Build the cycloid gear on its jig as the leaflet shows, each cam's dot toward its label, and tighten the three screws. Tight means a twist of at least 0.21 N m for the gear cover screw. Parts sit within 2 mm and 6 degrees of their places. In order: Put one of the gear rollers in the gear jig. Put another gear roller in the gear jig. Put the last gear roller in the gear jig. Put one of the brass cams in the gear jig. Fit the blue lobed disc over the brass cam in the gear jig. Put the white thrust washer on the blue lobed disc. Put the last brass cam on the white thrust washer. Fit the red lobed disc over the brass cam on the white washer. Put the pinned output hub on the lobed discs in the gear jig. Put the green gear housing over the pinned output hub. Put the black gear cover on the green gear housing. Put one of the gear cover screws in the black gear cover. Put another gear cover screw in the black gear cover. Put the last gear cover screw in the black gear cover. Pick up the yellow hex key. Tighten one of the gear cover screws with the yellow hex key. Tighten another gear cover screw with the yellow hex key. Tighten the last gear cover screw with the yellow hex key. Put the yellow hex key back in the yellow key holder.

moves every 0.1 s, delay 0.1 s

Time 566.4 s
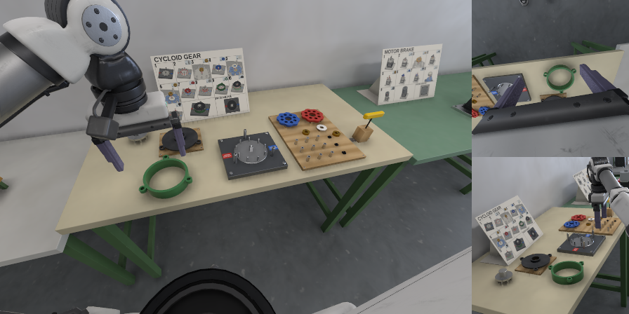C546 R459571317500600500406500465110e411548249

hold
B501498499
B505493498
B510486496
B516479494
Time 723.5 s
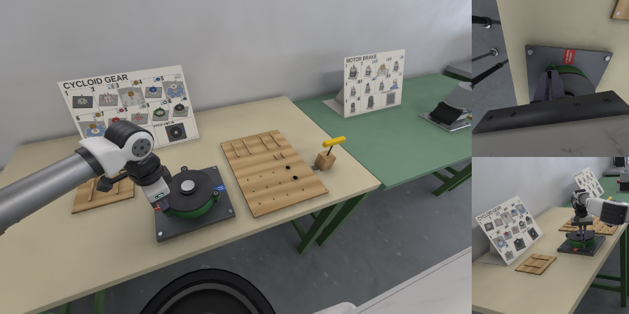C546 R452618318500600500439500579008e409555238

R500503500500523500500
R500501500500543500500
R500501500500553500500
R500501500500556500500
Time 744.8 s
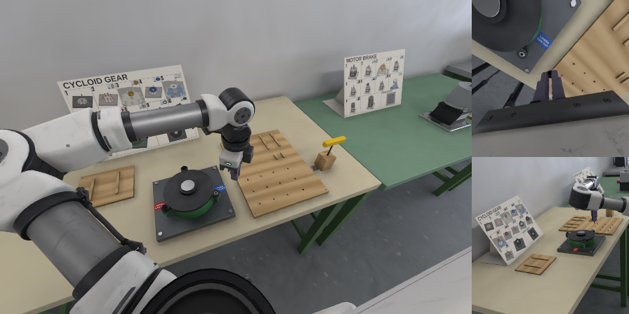C546 R500612338500600501524499597008e422550290

R473503485500471500500
R481506490500480500500
R490505495499489500500
R497501498
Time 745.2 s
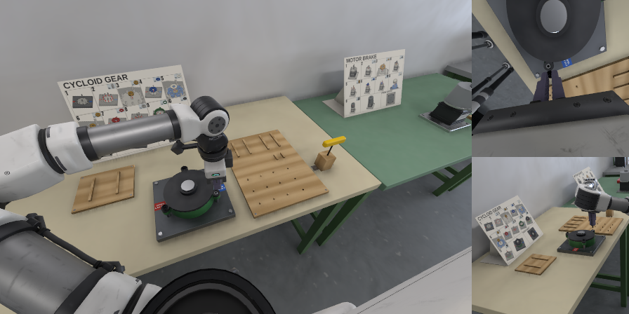C546 R488613331500600500481500598008e416547275

hold
hold
R500504500
R500508500
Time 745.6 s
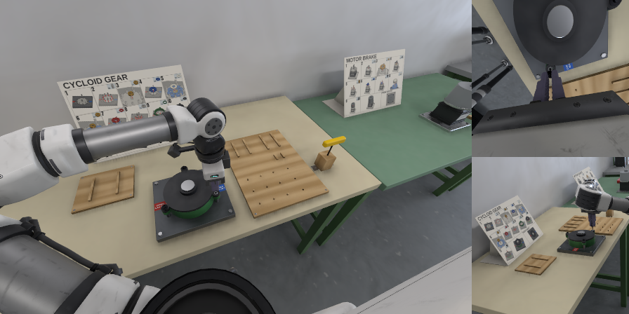C546 R487614330500600500478500597008e416547274

R501509500
R501507500
hold
hold
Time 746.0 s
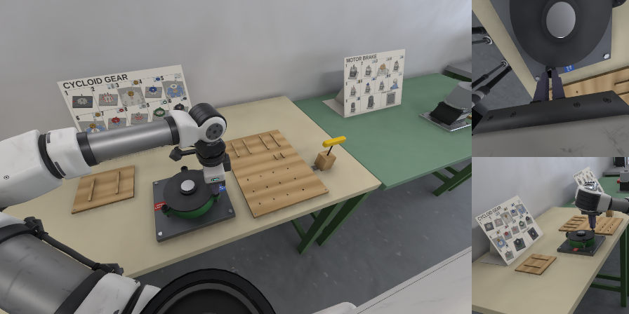C546 R487617331500600500478500597008e416548275

hold
R499502500
R499505500
R500506500
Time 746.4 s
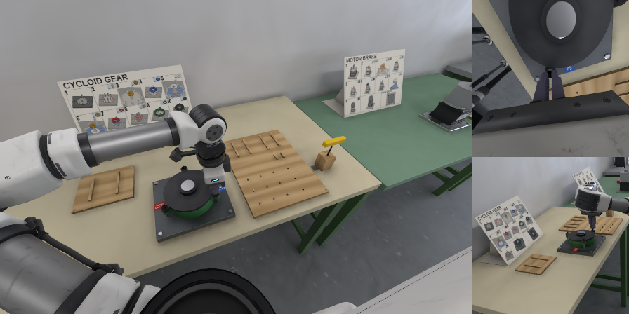C546 R487618331500600500478500598008e416548275

R501505500500504501500
R500503500501523500500
R500502500500543500500e495519504
R500502501500553500500
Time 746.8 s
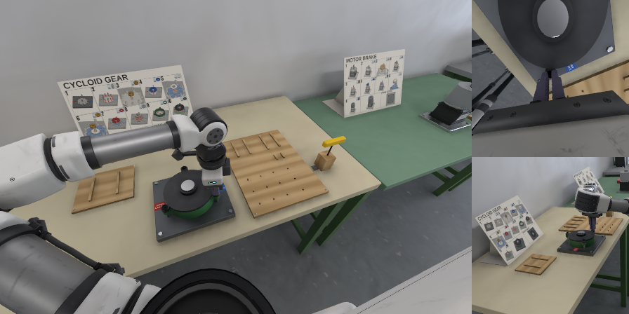C546 R487619331500600500500500600008e415550276

R500502501500556500500
R500502501500556499500
R500502501500556499500
R500502501500556499500
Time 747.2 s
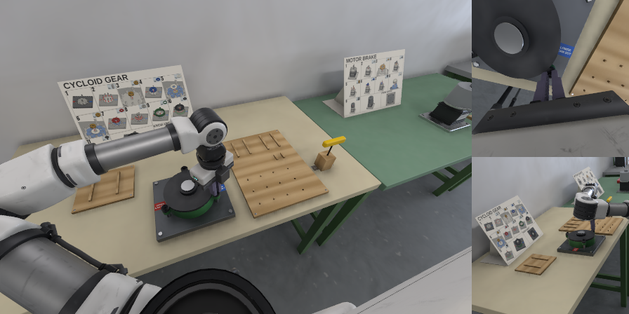C546 R487619330500600500572500569008e414558277

R500502501500556500500
R500502501500556500500e498519504
R500502501500556500500
R501502501500556499500
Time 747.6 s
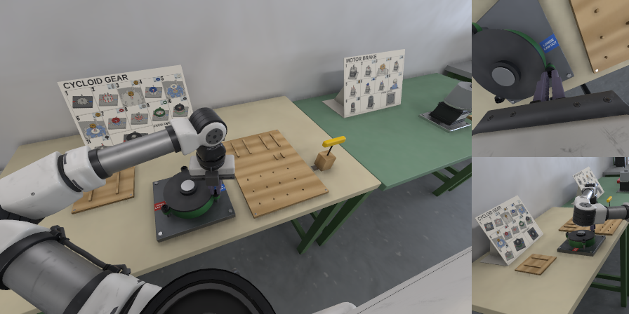C546 R487619330500600500600500495008e413564279

R501502501500556499500
R501502501500556499500
R501502501500556499500
R501502501500556500500
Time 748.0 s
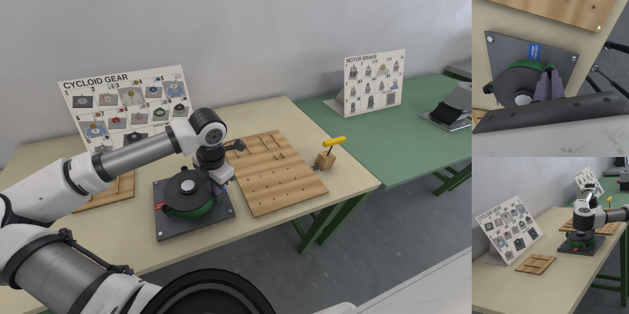C546 R487619330500600500565500424008e412570280

R501502501500556500500
R501502501500556499500e500498499
R501502501500556499500
R501502501500556500500
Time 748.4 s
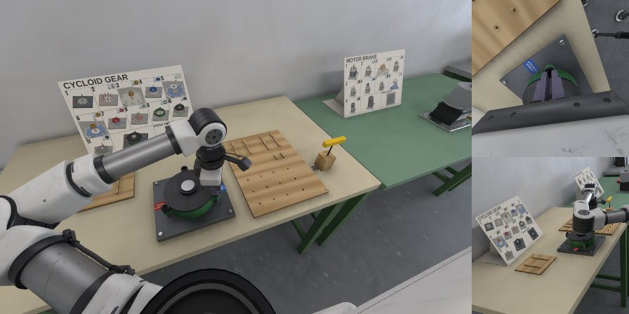C546 R487619330500600500490500401008e412573280

R501502501499556500500
R501502500499556500500e499496499
R501502500500556499500e501491498
R501502500500556499500
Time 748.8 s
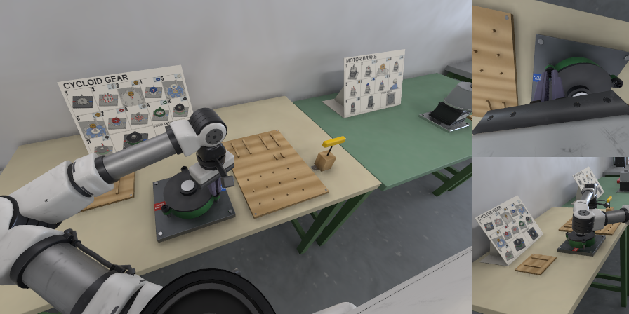C546 R487619331500600500420500439008e413573281

R501502500500556500500
R501502500500556500500e501500501
R501502500499556500500e499494499
R501502500499555500500
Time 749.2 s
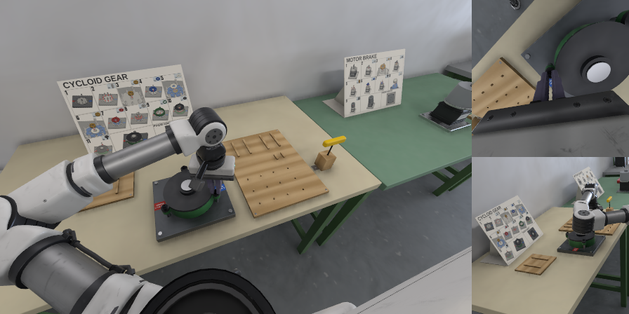C546 R487619331500600501400500506008e413573280

R500502500499552500514
R500502500500533500500
R500502500500513500500
hold
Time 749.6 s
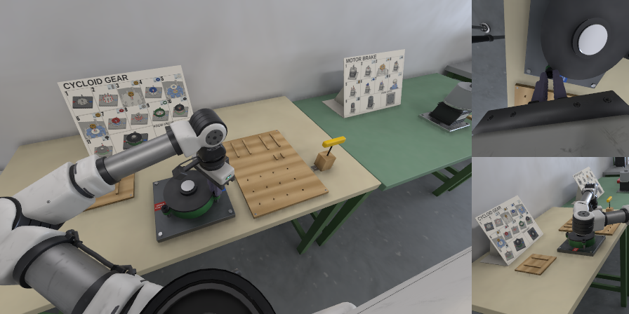C546 R487620330500600500426500568012e413574281

hold
hold
R500489500
R501477501500499500503
R506465503500498500500
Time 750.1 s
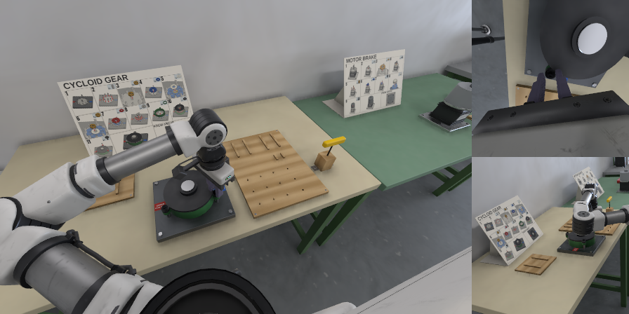C546 R487620330500600500428500569022e413574281

R513460505500496500510
R525466511500492500500
R537476516500488500518
R545488519500486500500
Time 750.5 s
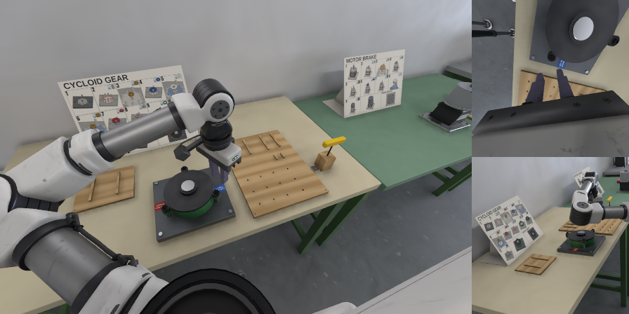C546 R493603333500600500423500564032e417564288

R548496520500485500508e533479539
R548500521500484499500e537481537
R548500521500484499509
R548500521500484500500
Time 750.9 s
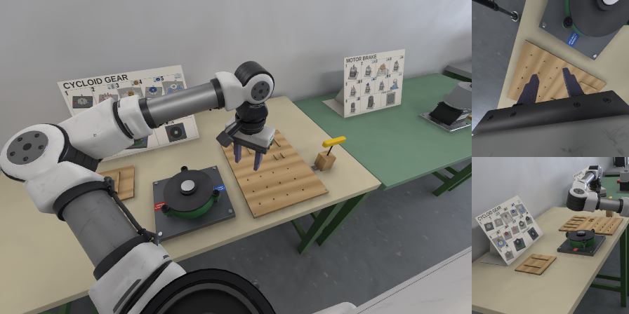C546 R513600341500600500411500546048e431554304

R549501521501484500508
R549501521501484500500
R548500521501484499508
R548500521500485499500
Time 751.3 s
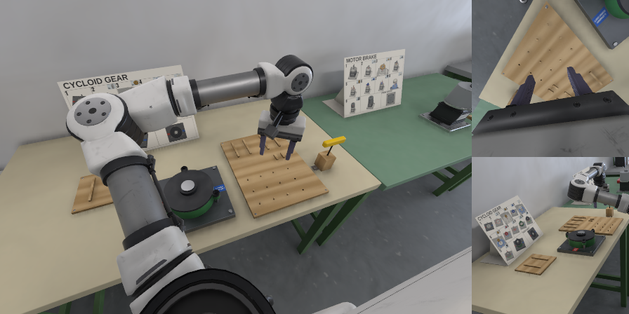C546 R533600350499600500403499524065e449550318

R548501521500485500508
R548501521501484500500
R548500521501484500508
R548500521501484499500
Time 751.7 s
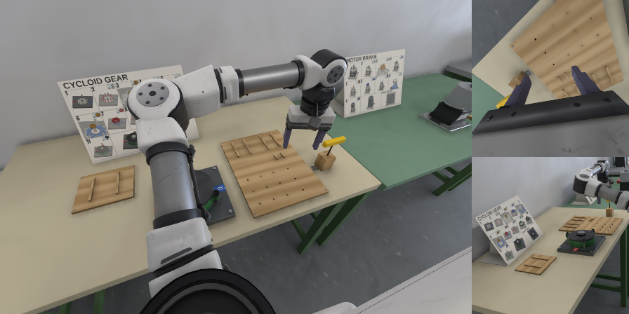C546 R554600359499600499400499501081e470548327

R548501521501485499508
R547502521501485500500
R544502520500486500503
R534503516500489500500
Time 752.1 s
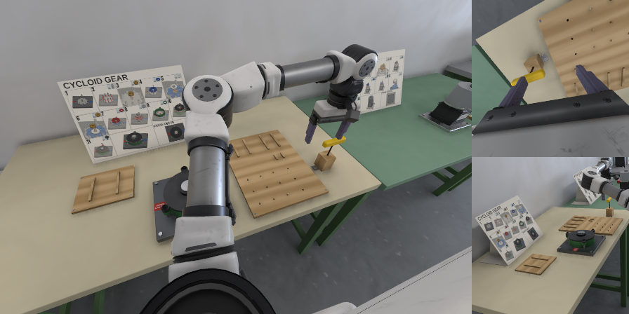C546 R575600368500600500402500478097e492549331

R523505511501492500500
R512504506
hold
hold
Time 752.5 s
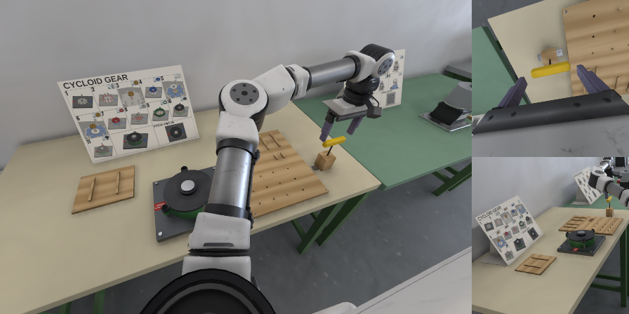C546 R586601372499600500406499466100e505551332

hold
hold
R499508499500499499496
R499515497
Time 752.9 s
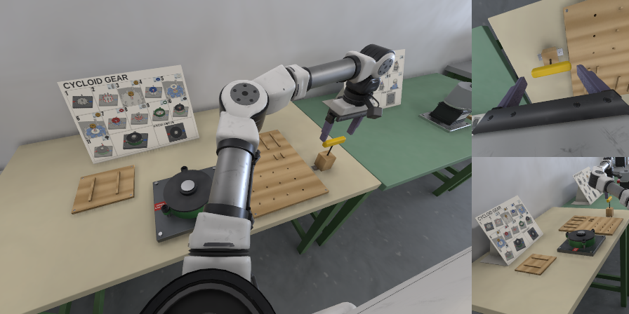C546 R586601372500600500406500466100e505551332

R499521498
R500521499500500500506
R500520499
R500517500
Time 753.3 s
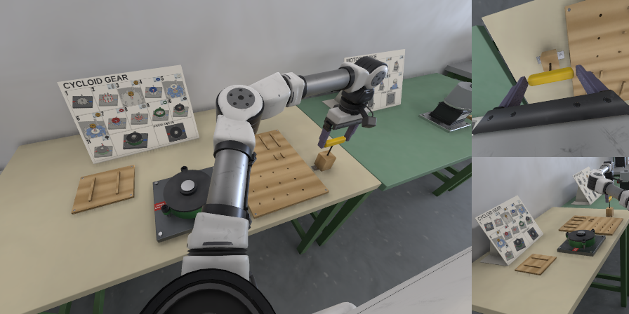C546 R585609372500600500406500465096e503555333

R500511500
R500504500
hold
R500499500500500500460
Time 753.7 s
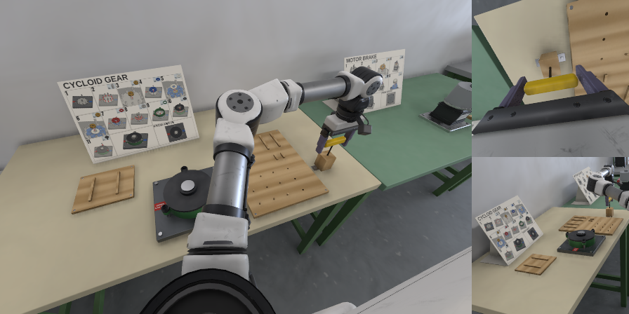C546 R585614372500600500406500465096e503557334

R500500500500500500460
R500500500500500500460
hold
hold
R500500500500500500460
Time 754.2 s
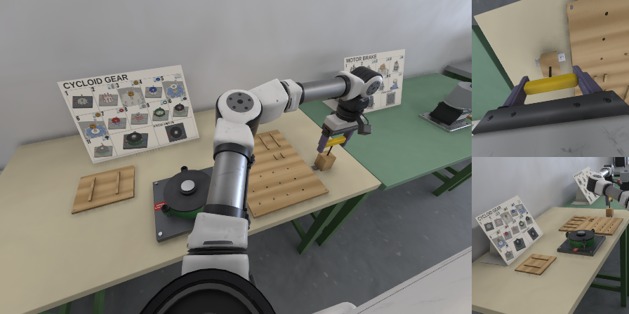C546 R585614372500600500406500465085e503557334

R500500500500500500490
R500500500500500500490
R500500500500500500490
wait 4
R500490500
R500480500
R500473500
R500473500
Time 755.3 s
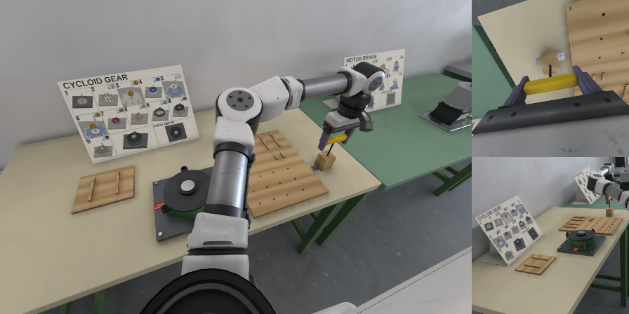C546 R585610372500600500406500465084e503555333

R500473500
R499473499500498500500
R489474498500488501500
R476476497500476501500
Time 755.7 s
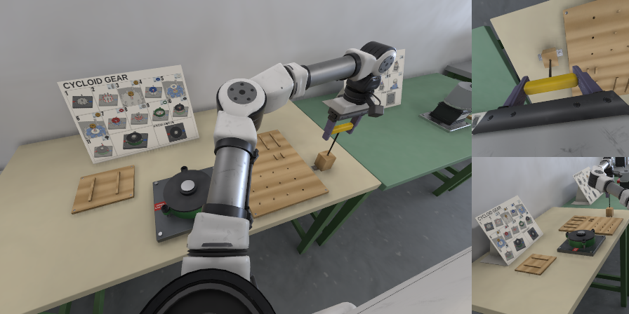C546 R585598372500600500407501464084e504550331

R463485495500462500500
R454495494500453500500e453491495
R450500494499449500500e450495494
R450500494499448500500e451502494
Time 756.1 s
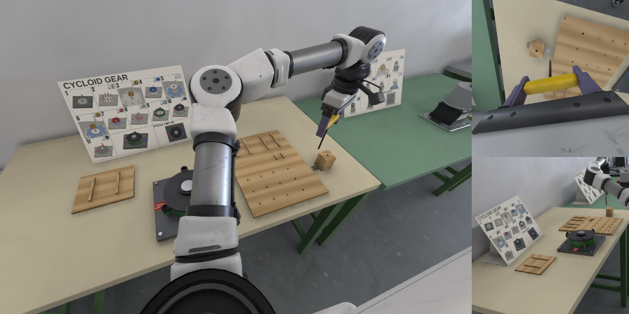C546 R571591370500600501436501423084e490544329

R451500493500447500500e452500490
R451501493500447500500e454502488
R451500493499448500500e456501486
R450500493499448500500e458500483
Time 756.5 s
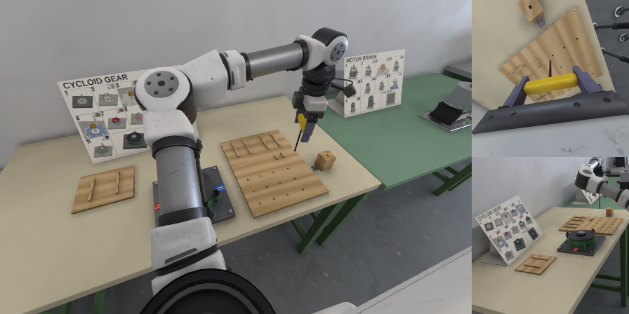C546 R550592367500600501508501400084e470544325

R450500493500448501500e459504482
R451500493500448501500e461501479
R451500494499448500500e463497475
R451499493499447500500e464502475
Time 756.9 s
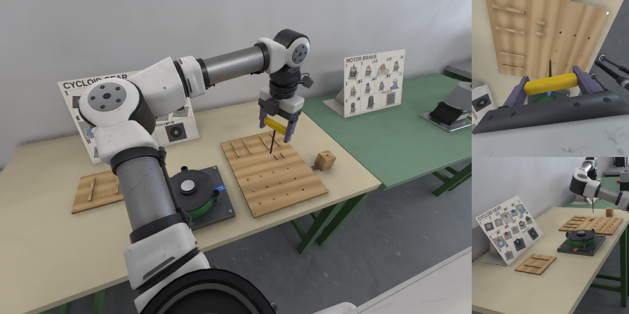C546 R529592364500600501575500434084e452544317

R451500493500447500500e466501473
R451500494500448501500e469494469
R451500493500448501500e471501471
R451500493500448500500e472504470
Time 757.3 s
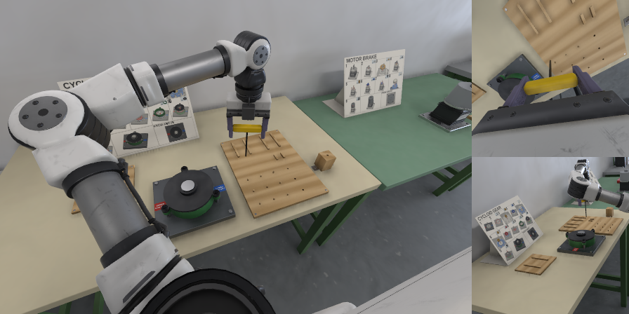C546 R508592361500600500600500505084e437543305

R450500494500448500500e476496467
R451499494499448500500e478498468
R452500493499448500500e479504471
R451501493500448501500e482500469
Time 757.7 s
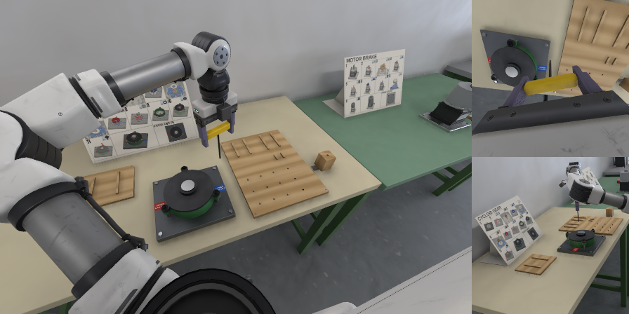C546 R486591358501600500568499573084e426544291

R452500494500449501500e487493468
R456500494500453501500e487503474
R466504495500464500500e488510483
R477507497500476500500e492507489
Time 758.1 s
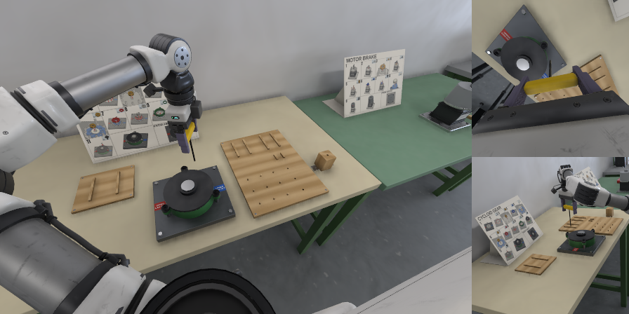C546 R466591356500600500500500600084e419544279

R489505499499488500500
R497502499
hold
hold
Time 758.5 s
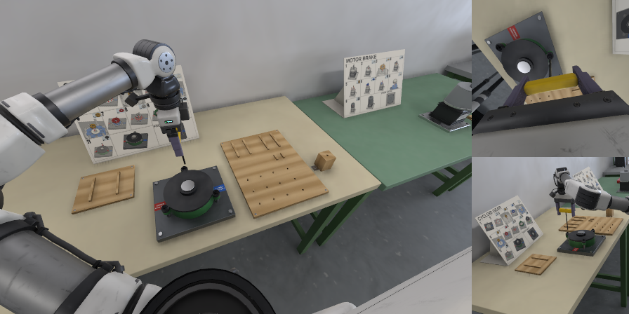C546 R460594355500600500478500598084e417546276

R498503500501498501500
R496506499501496501500
R496507499500496500500
R497507500
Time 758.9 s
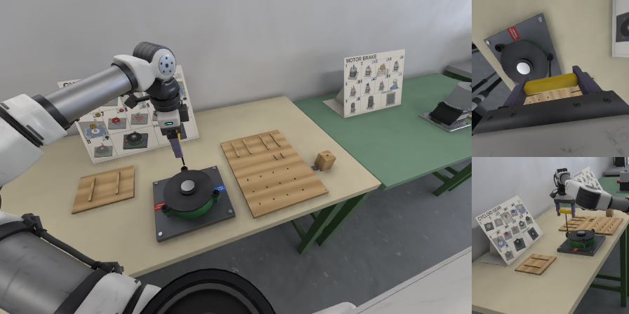C546 R459595354499600500475500597084e416546275

R499507500
R500506500500503500500
R500504500500522500500
R500502500500544500500
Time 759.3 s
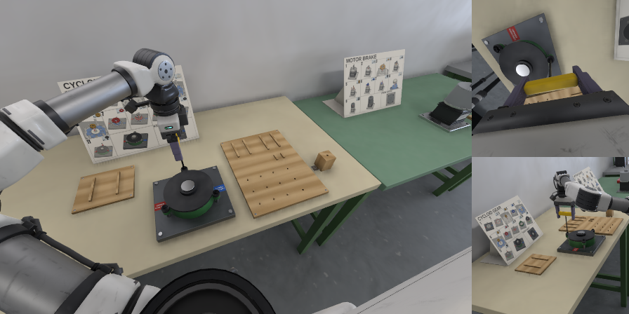C546 R459598354500600500475500597084e416548275

R500502501500555500500
R500502501500556500500
R500502501500556499500
R500502500501557499500e498509501
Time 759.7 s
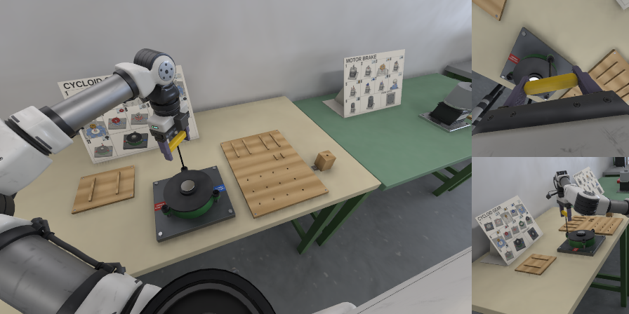C546 R459598354500600499544501590084e415553277

R500502501501557499500e499503499
R500502501501557500500
R500502501500557500500e499503500
R500502501500556499500e500500500
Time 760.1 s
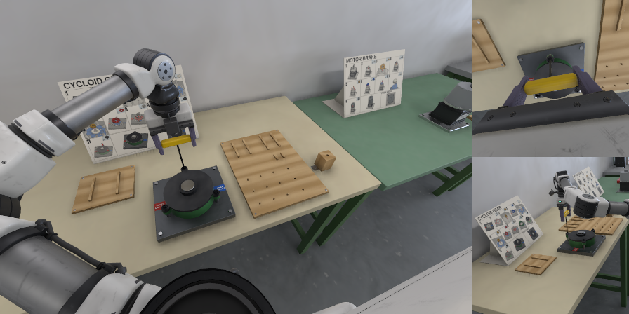C546 R459598354500600500596500528084e414556277

R500502501500556499500
R501502501501557499500e500498498
R501502500501557500500
R501502500501557500500
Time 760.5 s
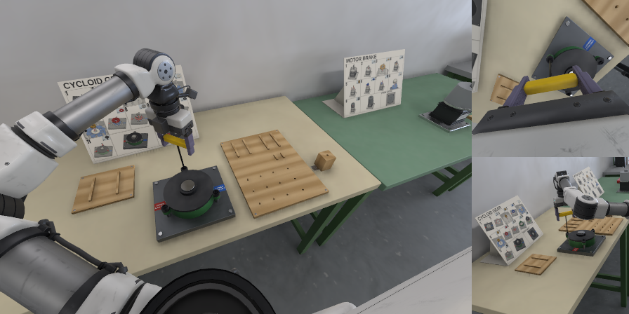C546 R459598354500600499591500458084e414556277

R500502501500557499500e500500500
R500502501499557499500e500497499
R500502500500556499500e499502499
R501502500500556500500e500498499
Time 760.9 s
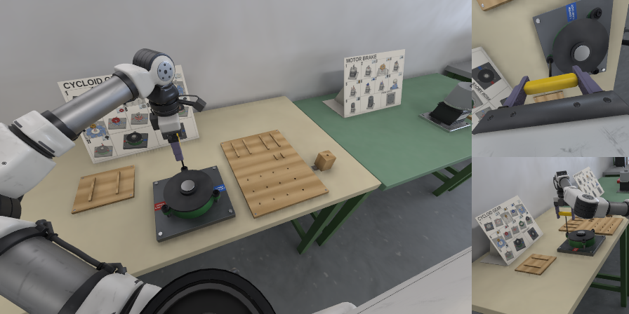C546 R459598354500600500520500402084e414556277

R500502500500557500500
R500502500500557500500e499504500
R500502500500557500500e501498500
R500502501500557500500
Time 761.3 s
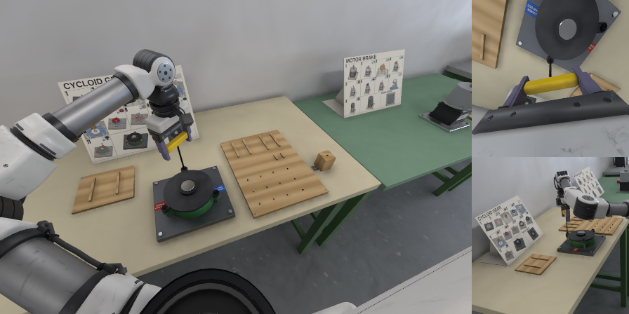C546 R459598354500600500442500418084e414557277

R500502501500557500500e500499500
R500502501500556500500e501496499
R500502500500556500500
R500502500500553500500
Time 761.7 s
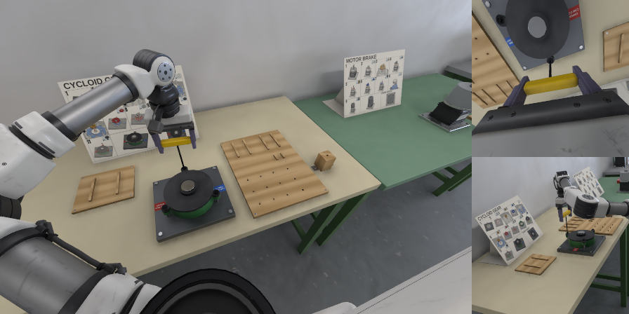C546 R459598354500600500401500487084e414556277

R500502501500534500500
R500502501500513500500
hold
hold
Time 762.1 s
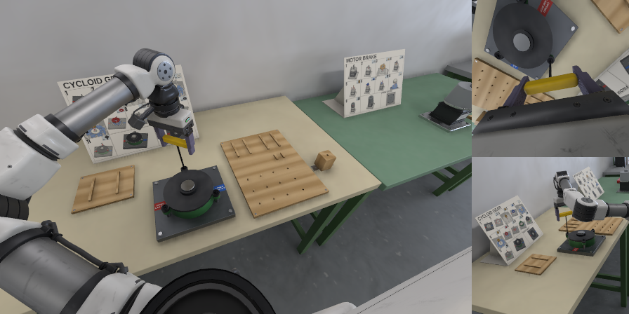C546 R459598354500600500407500537084e414559278

R500499500500493500500
R500496500500483500500
R500494500500466500500
R500495500500450500500
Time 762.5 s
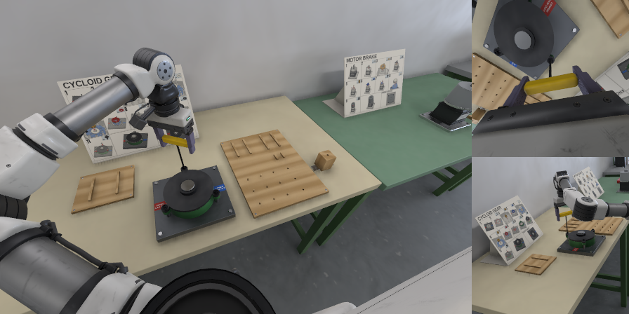C546 R459597354500600500403500526084e414558278

R500498500500443500500e503480493
R500500500500442500500
R500500500500441500500
R500500500500441500500
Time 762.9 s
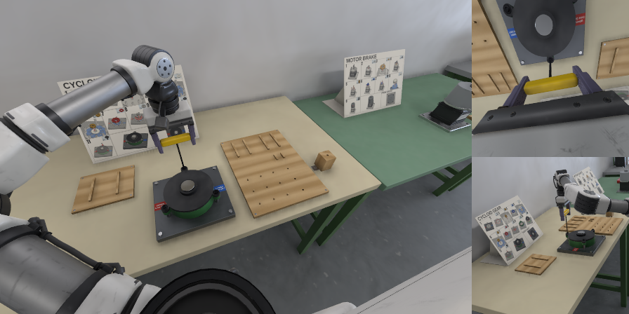C546 R459596354500600500413500450084e415550276

R500499500500441500500e502494498
R500500500500441500500
R501500500500441500500e499501499
R500500500500441500500e500500500
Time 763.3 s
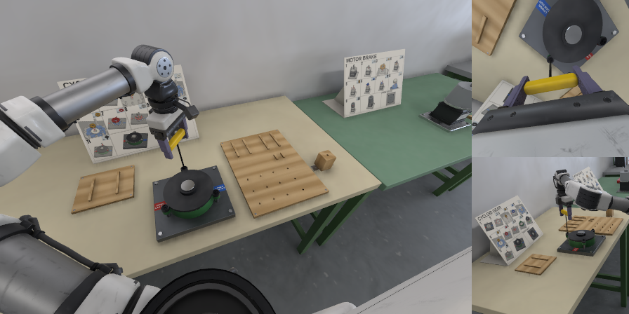C546 R459596354500600500482500402084e417545274

R500500500500441500500e499503501
R500500500500441501500e500500500
R501500500500441501500e500499500
R500500500500441500500e500499500
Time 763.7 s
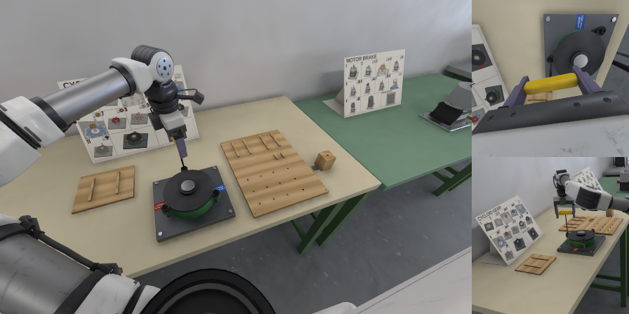C546 R459596354500600500564500423084e417546274

R500499500500441500500e499501499
R500500500500440500500e499503500
R500500500500440500500
R500500500500441500500e500499499
